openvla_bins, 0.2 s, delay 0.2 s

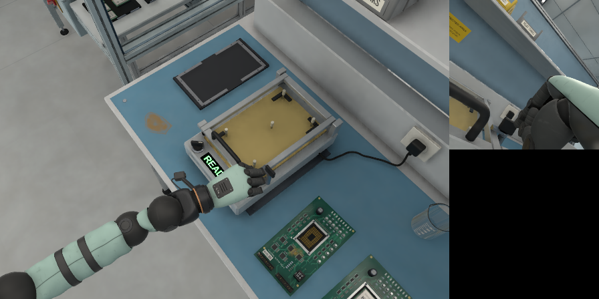R 81 63 825, 72 1 69, 57 -58 -58, 0, tips 21 44 80, 20 47 124, 5 44 74, -11 41 66, -27 37 59. Camera 933, -3 -46 -89

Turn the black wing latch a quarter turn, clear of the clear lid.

133 123 132 128 128 128 0 128 128 128 128 128 128 128 128 128 128 128 128 128 128 128
